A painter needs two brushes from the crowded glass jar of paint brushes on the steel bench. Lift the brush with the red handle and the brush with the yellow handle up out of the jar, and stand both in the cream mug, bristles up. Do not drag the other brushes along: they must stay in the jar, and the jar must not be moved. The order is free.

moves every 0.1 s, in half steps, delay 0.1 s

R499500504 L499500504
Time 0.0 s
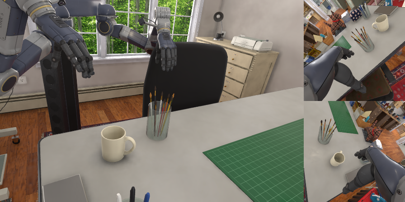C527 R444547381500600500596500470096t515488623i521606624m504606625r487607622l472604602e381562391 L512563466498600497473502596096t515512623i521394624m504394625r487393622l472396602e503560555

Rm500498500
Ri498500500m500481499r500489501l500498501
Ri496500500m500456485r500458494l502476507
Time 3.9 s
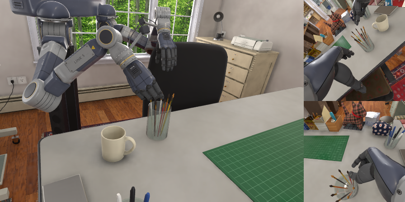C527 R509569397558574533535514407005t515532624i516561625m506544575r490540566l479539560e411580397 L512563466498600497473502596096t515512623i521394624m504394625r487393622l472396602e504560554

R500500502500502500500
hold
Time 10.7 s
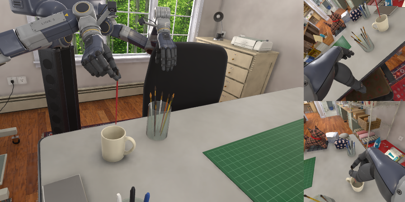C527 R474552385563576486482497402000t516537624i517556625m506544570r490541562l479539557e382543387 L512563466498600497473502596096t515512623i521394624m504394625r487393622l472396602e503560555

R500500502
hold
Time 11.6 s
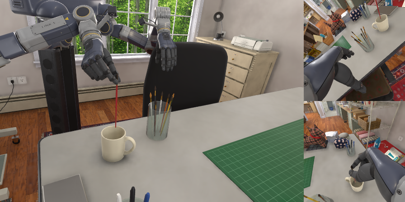C527 R474557385563577486483496402000t516537624i517556625m506544570r490541562l479539557e380546388 L512563466498600497473502596096t515512623i521394624m504394625r487393622l472396602e503560554

R498564510e492534508
R499566512t500501500e494538509
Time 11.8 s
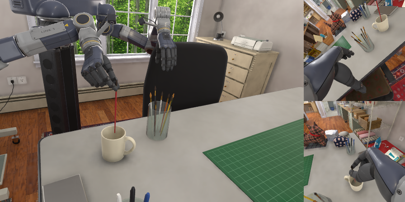C527 R474564385563577486484495401000t515538624i517556625m506544570r490541562l479539557e378550389 L512563466498600497473502596096t515512623i521394624m504394625r487393622l472396602e503560554

R501560513e496530507
R500550510e497524505
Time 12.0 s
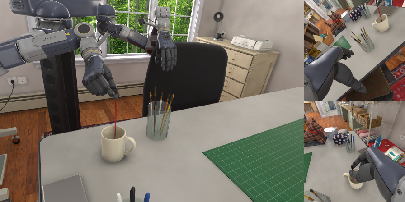C527 R474571387563577486484495401000t515537624i517556625m506544570r490541562l479539557e378554390 L512563466498600497473502596096t515512623i521394624m504394625r487393622l472396602e503560554

R498536508e497520505
R499524506e499514504
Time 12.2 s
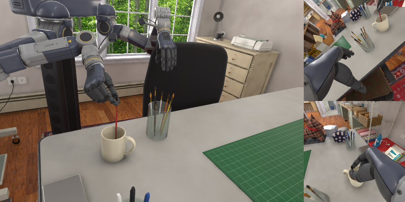C527 R474576387563577486484495401000t515537624i517556625m506544570r490541562l479539557e377556390 L512563466498600497473502596096t515512623i521394624m504394625r487393622l472396602e504560554

R499516504e500508502
Rt501501500e500504500
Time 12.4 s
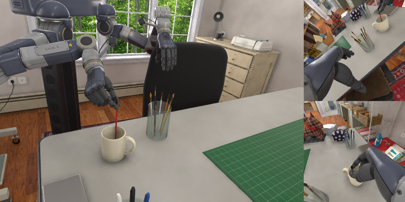C527 R474578388563577486484495401000t515537624i517556625m506544570r490541562l479539557e377557391 L512563466498600497473502596096t515512623i521394624m504394625r487393622l472396602e503560554

hold
Rt500501500
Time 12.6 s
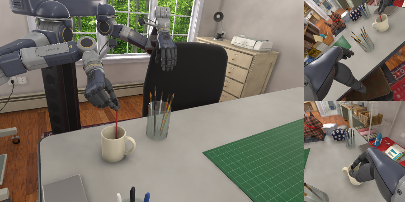C527 R474579388563577486484495401000t515537624i517556625m506544570r490541562l479539557e377557391 L512563466498600497473502596096t515512623i521394624m504394625r487393622l472396602e503560555

Rt500499500i500501500
Rt500498500i500502500
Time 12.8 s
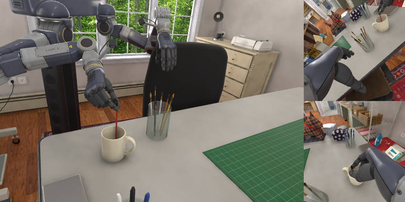C527 R474579388563577486484495401000t516537624i517556625m506544570r490541562l479539557e377557391 L512563466498600497473502596096t515512623i521394624m504394625r487393622l472396602e503560555

Rt500496500i500504500
Rt499494500i499506500
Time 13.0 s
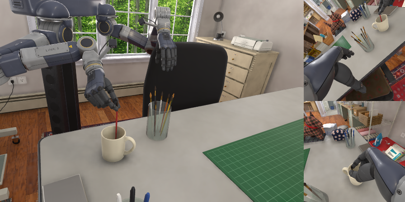C527 R474579388563577486484495401000t516536624i517557625m506544570r490541562l479539557e377557391 L512563466498600497473502596096t515512623i521394624m504394625r487393622l472396602e503560554

Rt500494500i499506500m500500502r500500502l500500501
Rt500496500l500500502
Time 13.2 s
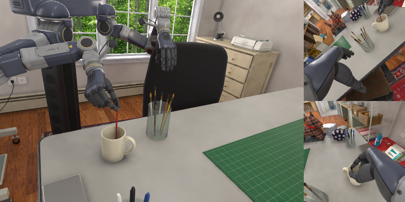C527 R474579388563577486484495401005t515532624i516561625m506544570r490541562l479539557e377557391 L512563466498600497473502596096t515512623i521394624m504394625r487393622l472396602e503560554

Ri499502501m500500503r500500502
Rt500499500i499501501r500500502l500500502
